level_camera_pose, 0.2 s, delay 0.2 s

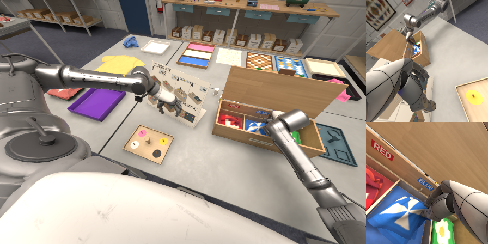R 493 593 395, 12 99 1, 40 -6 91, 0, tips 17 42 135, 25 55 136, 7 55 137, -12 51 131. L -74 516 426, 0 100 0, -100 0 9, 65, tips 12 -11 134, 25 -91 135, 7 -91 135, -11 -92 131. Base. Head 20 54. Camera 680, 0 82 58, 100 0 0
R623648349512599501540494591000t500500500i500500500m500500500r500500500 L482629357500600500400500509065t500500500i500500500m500500500r500500500 B500500500 E500500

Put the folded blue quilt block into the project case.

R623647349511599501540494591000t503527489i497487494m498490494
